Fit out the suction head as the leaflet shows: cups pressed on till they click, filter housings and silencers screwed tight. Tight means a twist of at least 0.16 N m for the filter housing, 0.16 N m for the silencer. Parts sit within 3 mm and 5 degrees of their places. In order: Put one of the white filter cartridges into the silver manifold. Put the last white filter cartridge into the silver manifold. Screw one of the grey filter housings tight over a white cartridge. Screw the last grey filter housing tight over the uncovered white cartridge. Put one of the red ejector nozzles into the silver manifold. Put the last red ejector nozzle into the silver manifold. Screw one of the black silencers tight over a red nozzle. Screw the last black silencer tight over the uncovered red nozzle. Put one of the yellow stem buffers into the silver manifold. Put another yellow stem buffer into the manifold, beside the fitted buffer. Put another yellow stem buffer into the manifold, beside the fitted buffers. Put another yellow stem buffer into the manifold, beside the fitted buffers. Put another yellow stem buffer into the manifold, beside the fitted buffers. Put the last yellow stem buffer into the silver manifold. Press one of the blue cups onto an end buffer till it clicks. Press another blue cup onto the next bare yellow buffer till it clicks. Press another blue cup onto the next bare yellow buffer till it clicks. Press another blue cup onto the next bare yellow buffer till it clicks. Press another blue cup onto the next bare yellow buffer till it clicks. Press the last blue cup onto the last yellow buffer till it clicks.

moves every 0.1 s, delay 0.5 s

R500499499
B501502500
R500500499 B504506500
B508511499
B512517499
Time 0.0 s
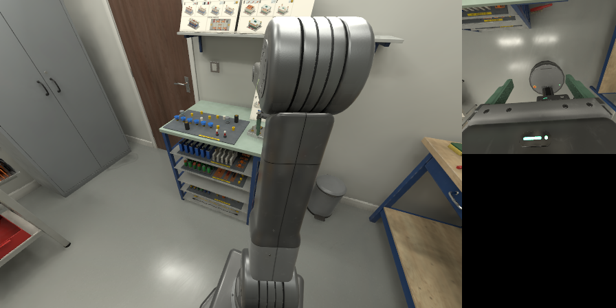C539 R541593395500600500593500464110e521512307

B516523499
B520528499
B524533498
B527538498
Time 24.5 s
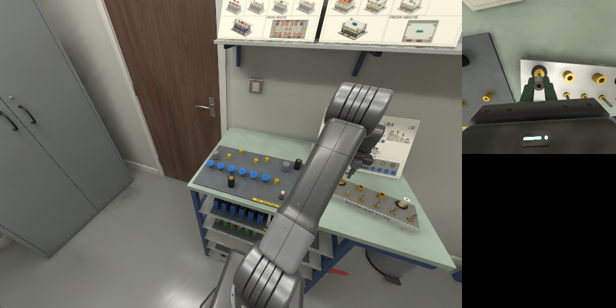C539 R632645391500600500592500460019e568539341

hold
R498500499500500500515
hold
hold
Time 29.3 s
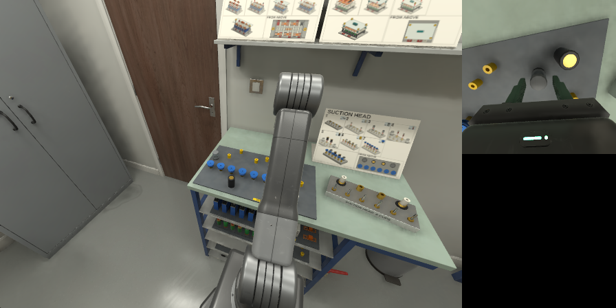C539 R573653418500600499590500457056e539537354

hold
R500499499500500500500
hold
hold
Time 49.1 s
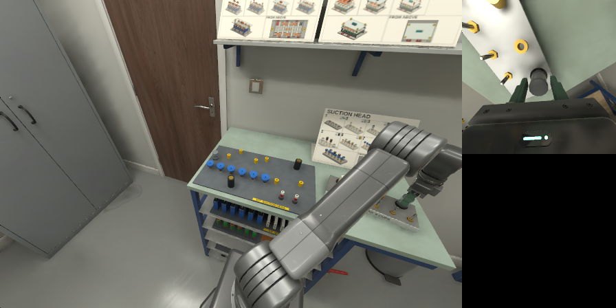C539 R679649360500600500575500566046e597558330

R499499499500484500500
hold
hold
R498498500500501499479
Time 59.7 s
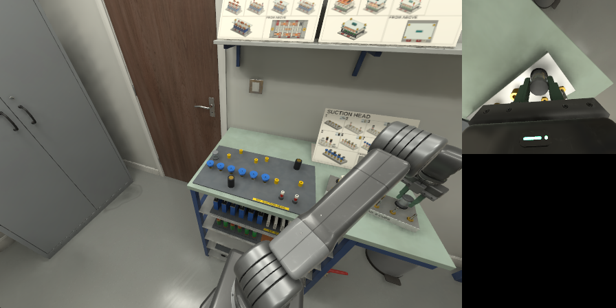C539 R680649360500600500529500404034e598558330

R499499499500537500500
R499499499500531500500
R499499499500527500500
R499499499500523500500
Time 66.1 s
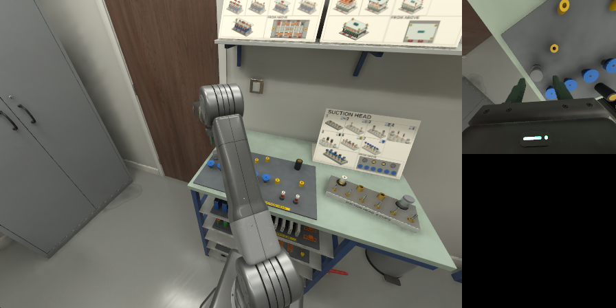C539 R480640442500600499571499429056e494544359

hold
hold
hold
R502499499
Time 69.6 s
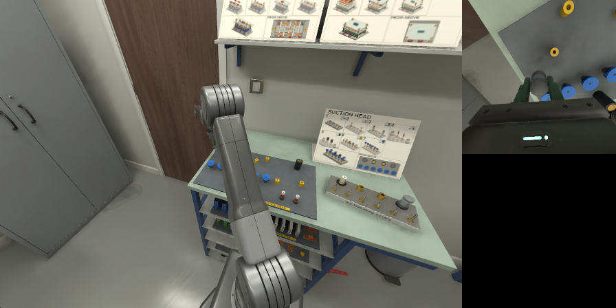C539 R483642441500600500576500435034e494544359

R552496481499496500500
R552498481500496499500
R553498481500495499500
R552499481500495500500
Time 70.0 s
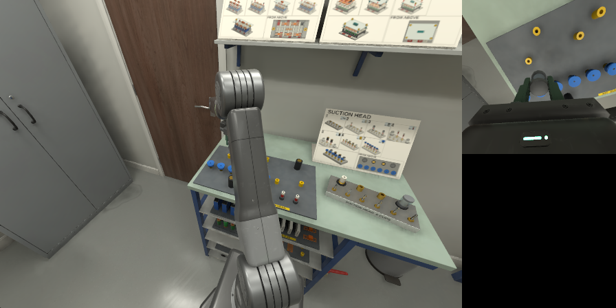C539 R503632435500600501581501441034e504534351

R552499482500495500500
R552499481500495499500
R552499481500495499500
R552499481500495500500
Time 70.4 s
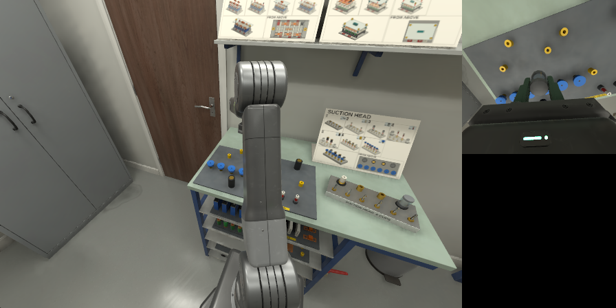C539 R525631427500600500585500447034e514529346

R552499481500495500500
R552499481500496499500
R552499482500496499500
R552500482500495499500
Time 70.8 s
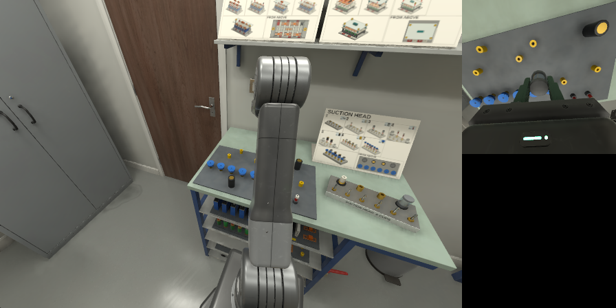C539 R545631420500600500588500453034e524526342

R552500481500495500500
R551499481500495500500
R551499482500495499500
R551500482500495499500
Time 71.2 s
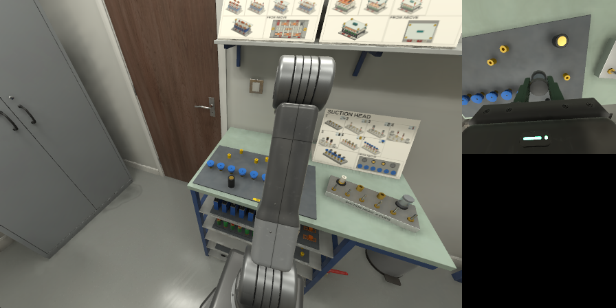C539 R571630411500600500592500460034e534526340

R552501481500496499500
R551501481500496500500
R549502482500495500500
R546505484500495499500
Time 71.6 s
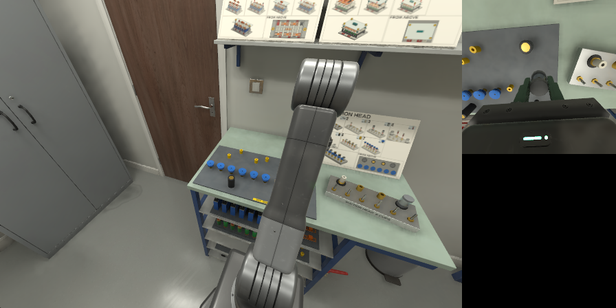C539 R594631404499600500595501468034e544527338

R537507487500496499500
R526508490
R514508494500499499500
R505507497
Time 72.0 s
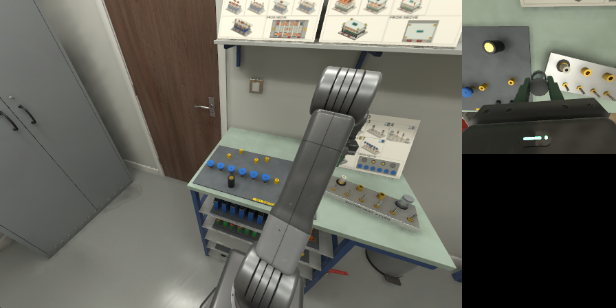C539 R616631396499600500597501475034e555531338

R500504499
R499501499500500500500
hold
hold
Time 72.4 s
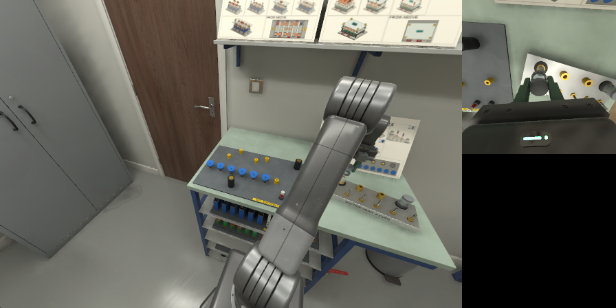C539 R631635391500600500598500479034e565536339

hold
hold
R498499500
R497499501
hold
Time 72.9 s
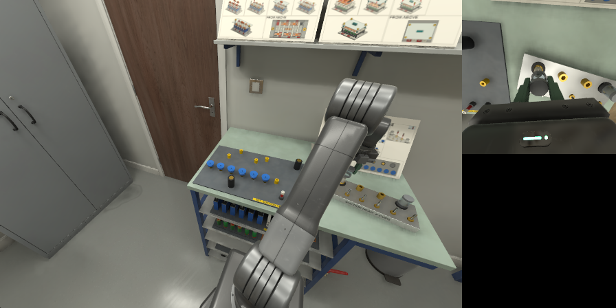C539 R632637390500600500598500480034e567537339

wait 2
R499504499
R499510500
R500516500
R499518500
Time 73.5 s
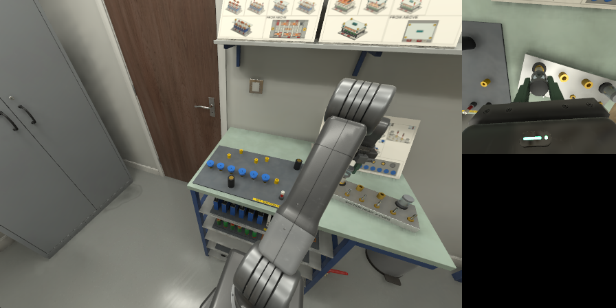C539 R632637391500600500598500480034e566537339

R499516499
R499510499
R499504499
hold
hold
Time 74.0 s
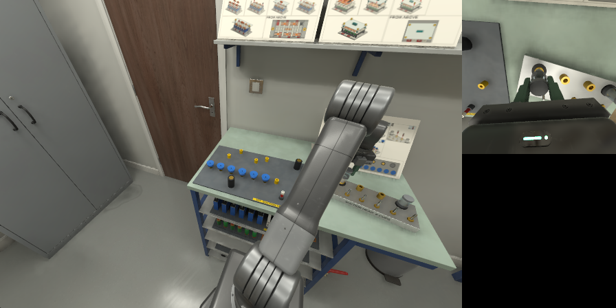C539 R632641391500600500598500480034e567538341

hold
hold
R499501500
R499503500
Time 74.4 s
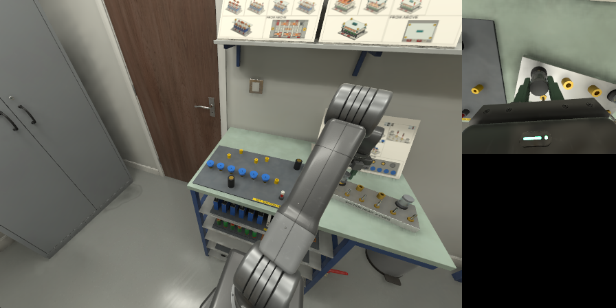C539 R632646391500600500598500480034e569540342

R499504500
R499504500
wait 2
R499501499500513500500
R499501499500528500500
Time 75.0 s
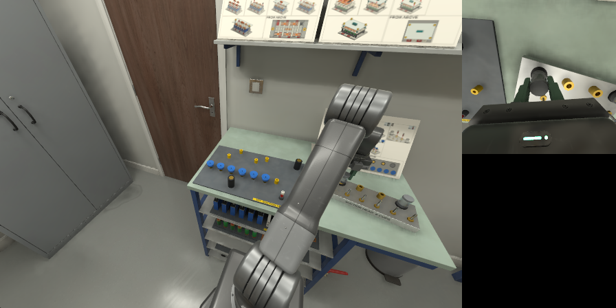C539 R632647391500600500598500480034e569540342

R499501499500541500500
R499501499500551500500
R499501499500555500500
R499501499500556500500
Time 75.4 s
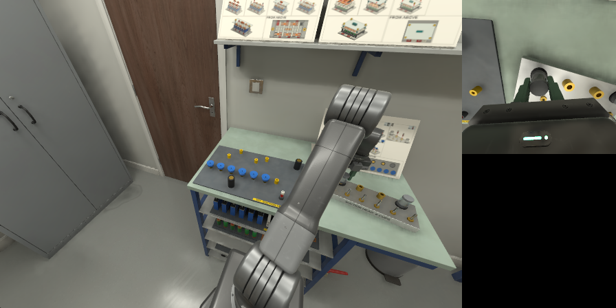C539 R632648391500600500598500480034e569541343

R499501499500556500500
R499501499500556500500
R499501499500556500500
R499501499500556500500
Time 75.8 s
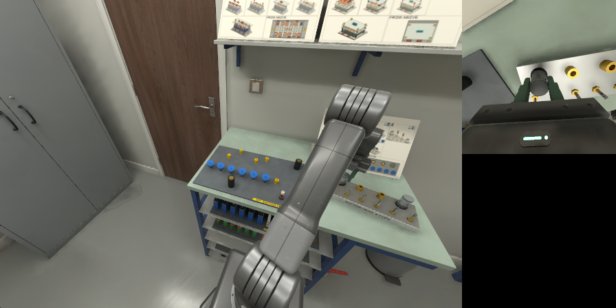C539 R632648391500600500571500430034e569541343

R498500499500555500500
R498500500500555500500
R498500500500556500500
R499500500500556500500
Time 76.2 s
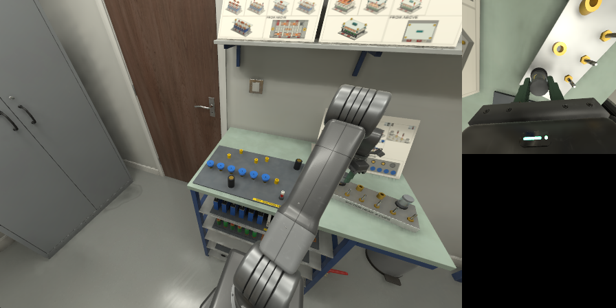C539 R632648391500600500506500400034e569541343

R499500500500555500500
R499500500500553500500
R499500500500545500500
R499500500500534500514
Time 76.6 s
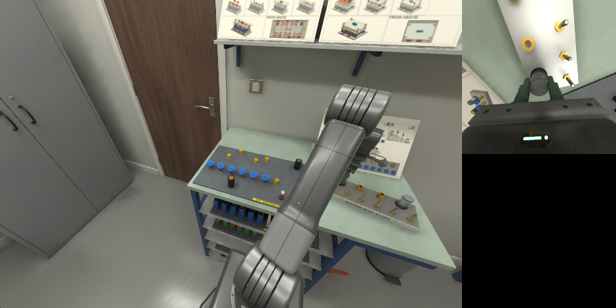C539 R632648391500600500423500436034e569541343

R499500500500519500512
R499500500500507500500
hold
hold
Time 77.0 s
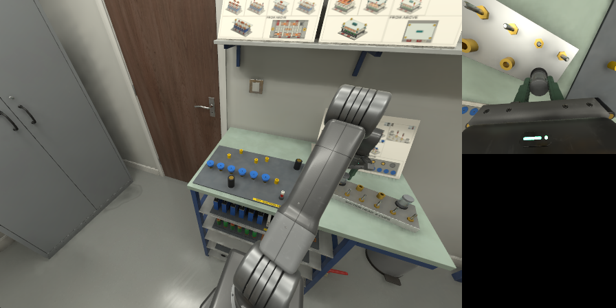C539 R632648391500600500400500503034e569541343

hold
hold
hold
R499499499500489500500
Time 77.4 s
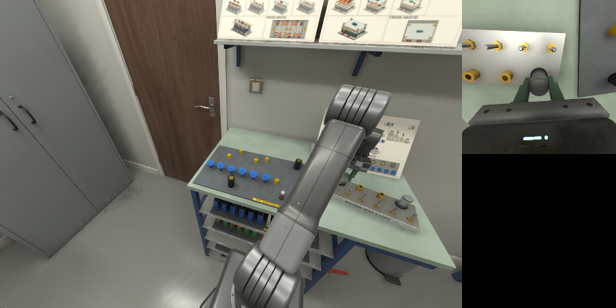C539 R632648391500600500410500544035e569541343

R499499499500476500500
R499499499500463500500
R499499499500452500500
R499499500501446500500
R499499500501445500500
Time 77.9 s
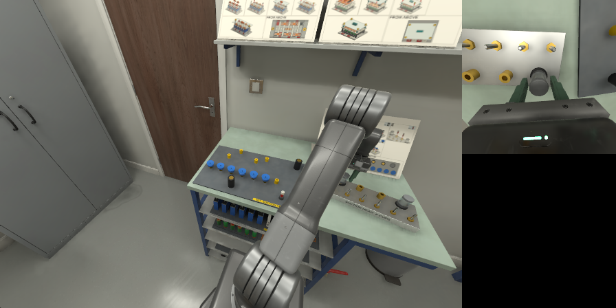C539 R632648391500600500410500544046e569541343

R499499499500446500500
R499499499500446500500
R499499500500445500500
R499499500500445500500
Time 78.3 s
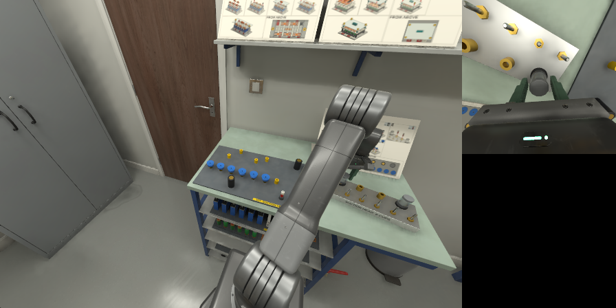C539 R632648391500600500400500493046e569541343

R499500500500446500500
R499499499500446500500
R499499499500445500500
R499499500500445500500
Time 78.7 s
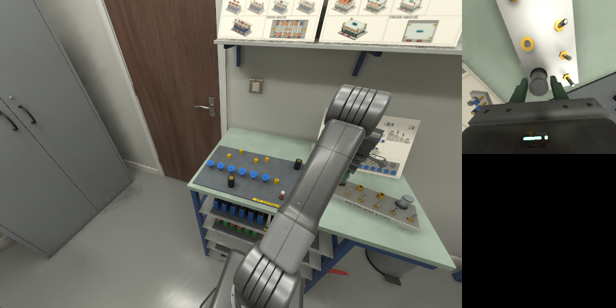C539 R632648391500600500438500422046e569541343

R499499500500446500500
R499499500500446500500
R499499499500445500500
R499499499500445500500
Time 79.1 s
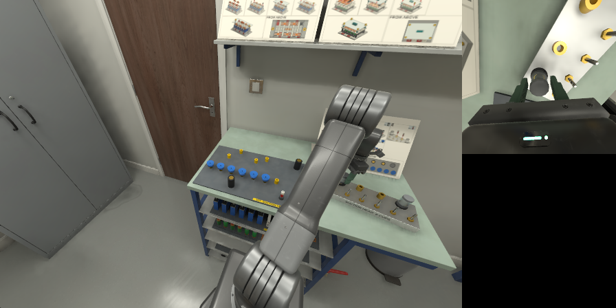C539 R632648391500600500515500401046e569541343

R498499499501446500500
R498499499501446500500
R499499499500445500500
R499499500500445499500
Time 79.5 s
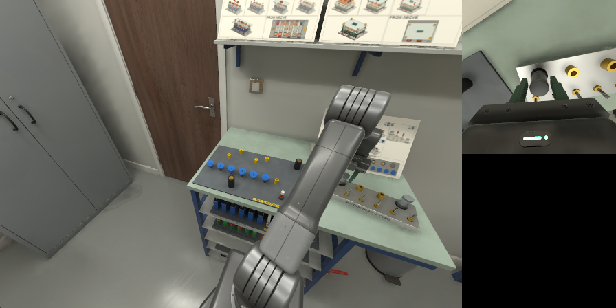C539 R632648391500600500577500436046e569541343

R499499500500446499500
R499499499500446500500
R499500499500445500500
R499499499500445500500
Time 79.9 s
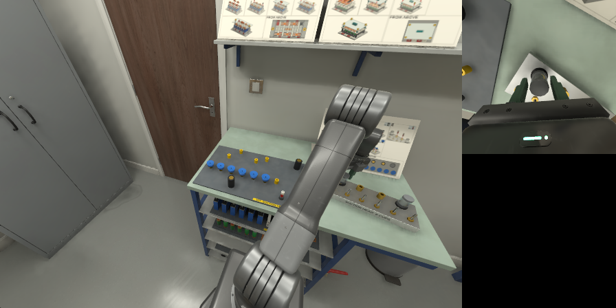C539 R632648391500600500597500523046e569541343

R499499499500446500500
R499499499500448500500
R499499499500458500500
R499499500501470500500
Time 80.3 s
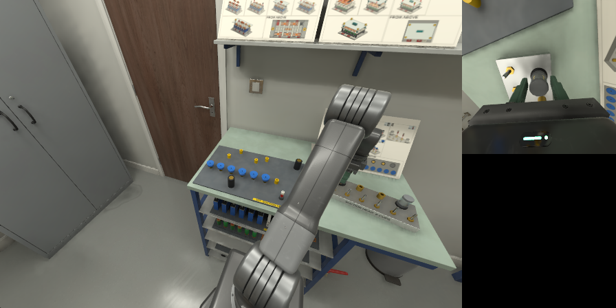C539 R632648391500600500549500587046e569541343

R499499500501484500500
R499499499
hold
R499499499500501500479
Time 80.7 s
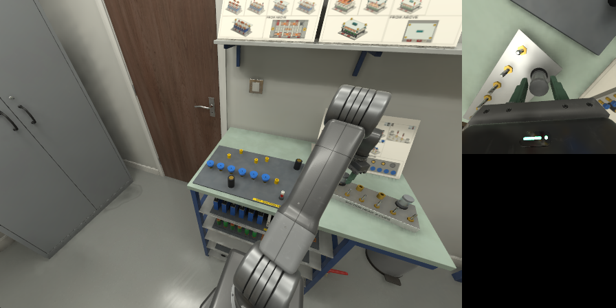C539 R632648391500600500470500595046e569541343

hold
hold
hold
hold
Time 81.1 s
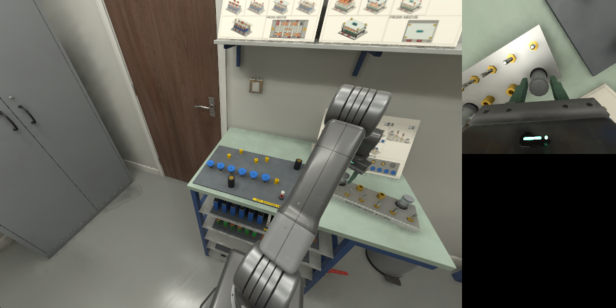C539 R632648391500600500444500583046e569541343

hold
hold
hold
R499499500500510500500
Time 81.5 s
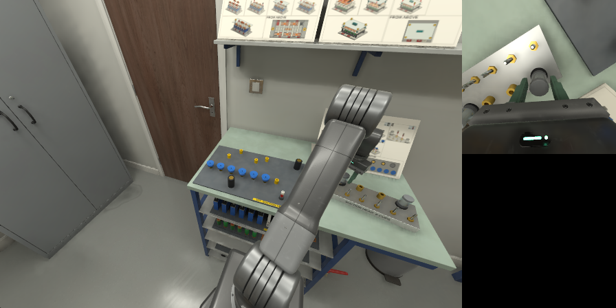C539 R632648391500600500445500583046e569541343

R499499500500523500500
R499499500500537500500
R499499500500548500500
R499499500500554500500
R499499500500555500500
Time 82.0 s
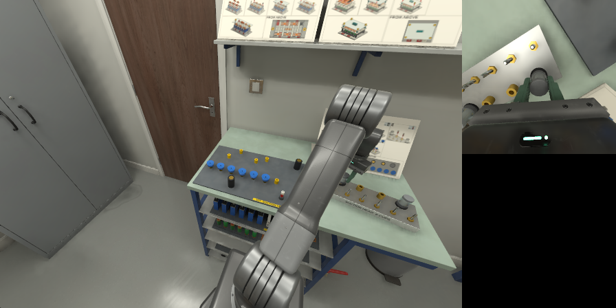C539 R632648391500600500446500584034e569541343

R499499500500554500500
R499499500500554500500
R499499500500555500500
R499499500500555500500
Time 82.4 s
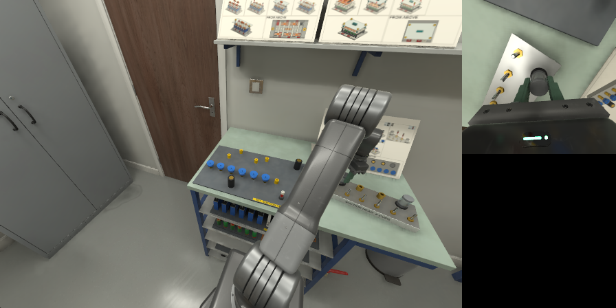C539 R632648391500600500504500600034e569541343

R499499500500555500500
R499499500500555500500
R499499500500554500500
R499499500500554500500
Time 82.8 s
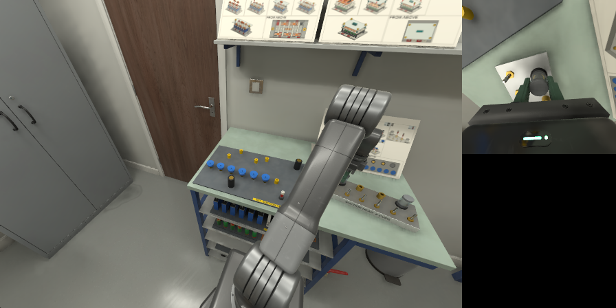C539 R632648391500600500576500565034e569541343

R499499500500555500500
R499499500500555500500
R499499499500555500500
R499499499500555500500
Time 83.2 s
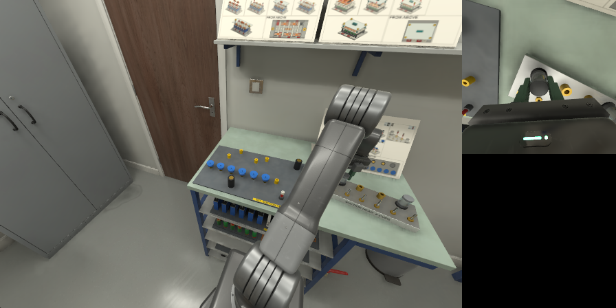C539 R632648391500600500599500487034e569541343

R499499499500554500500
R499499499500554500500
R499499499501555500500
R499499500501555500500
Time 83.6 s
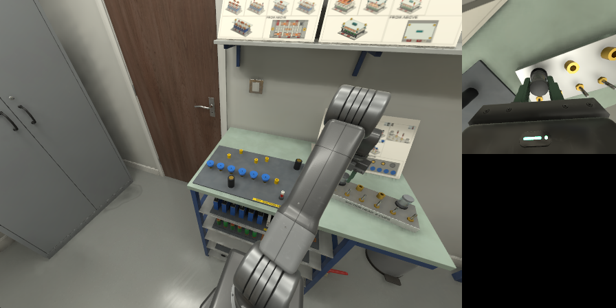C539 R632649391500600500558500418034e569541343

R499499500500555500500
R499499500500555500500
R499499500501554500500
R499499499500554500500
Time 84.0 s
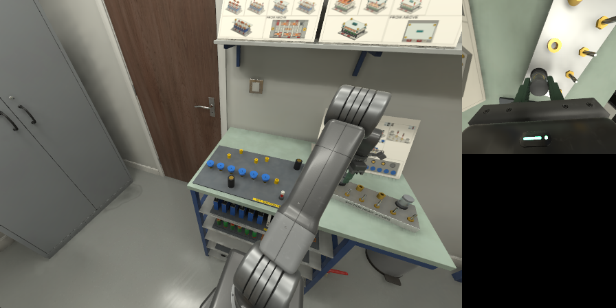C539 R632649391500600500479500402034e569541343

R499499499500555500500
R499499500500553500500
R499499500500542500500
R499499500500529500514
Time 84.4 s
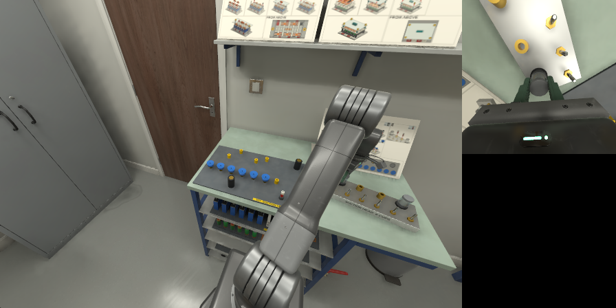C539 R632649391500600500414500449034e569541343

R499499499500516500512
hold
hold
hold
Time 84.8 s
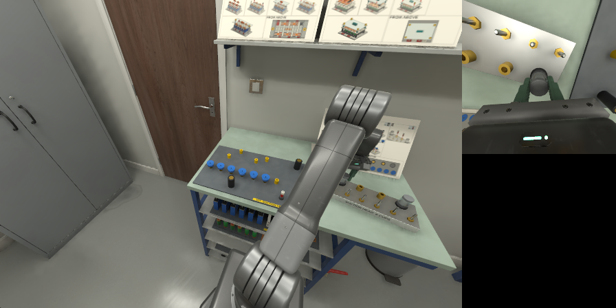C539 R632649391500600500403500525034e570541343

hold
hold
hold
R499499500500489499500
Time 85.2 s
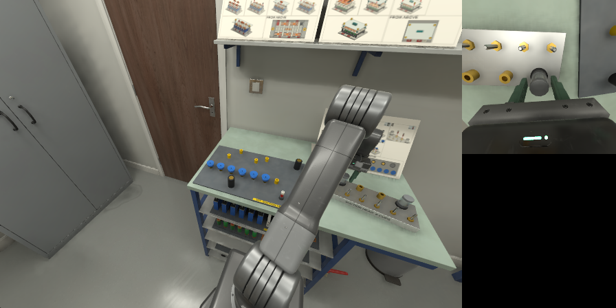C539 R632649391500600500410500544048e569541343

R499499500500477499500
R498499500500463500500
R499499499500451500500
R499499499500446500500
R499499499500446500500
R499499500500446500500
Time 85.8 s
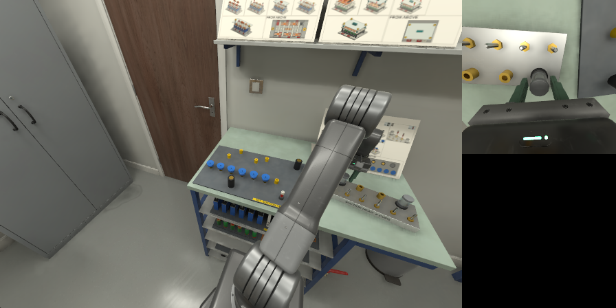C539 R632649391500600500408500538046e569541343

R499499500500446500500
R499499499500445500500
R499499499500445500500
R499499499500446500500
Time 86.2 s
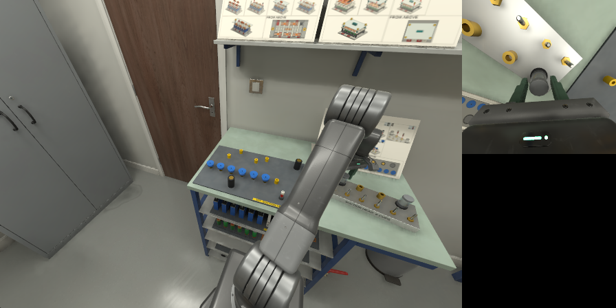C539 R632649391500600500404500472046e569541343

R499499500500446500500
R499499500500445500500
R499500500500445500500
R499499499500446500500
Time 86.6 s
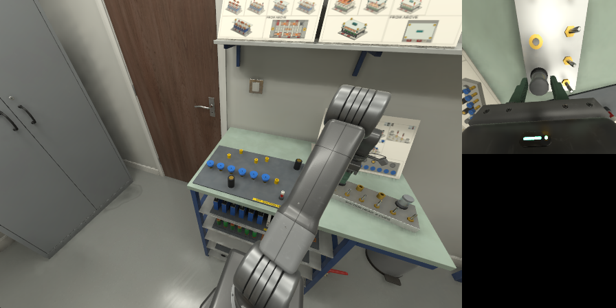C539 R632649391500600500455500411046e569541343

R499499499500446500500
R499499500500445500500
R499499500500445500500
R499499500500446500500
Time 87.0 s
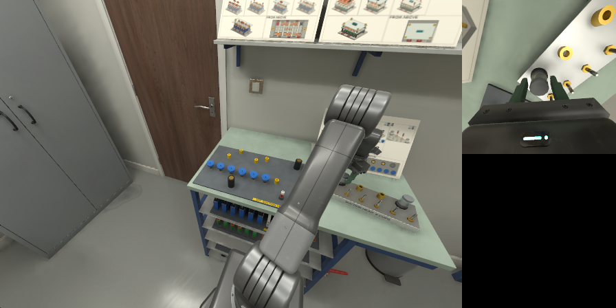C539 R632649391500600500535500407046e569541343

R499499499500446500500
R498499499500445499500
R498499499500445499500
R499499499500446500500
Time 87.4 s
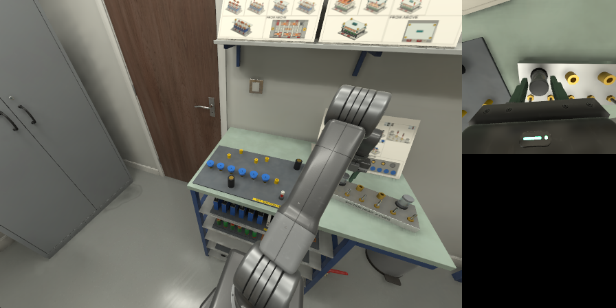C539 R632649391500600500593500463046e569541343

R499499499500446500500
R499499499500445500500
R499499499500445500500
R499499499500446500500
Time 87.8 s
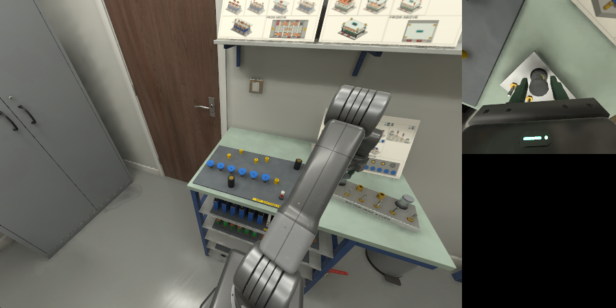C539 R632649391500600500590500543046e569541343

R499499499500448500500
R499499500501458500500
R499499500501470500500
R499499499500484500500
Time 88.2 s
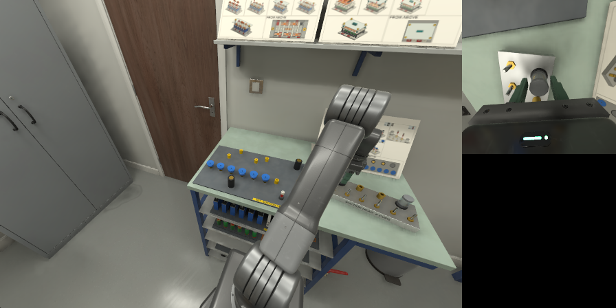C539 R632649391500600500529500596046e569541343

hold
hold
R499499500500500500479
hold
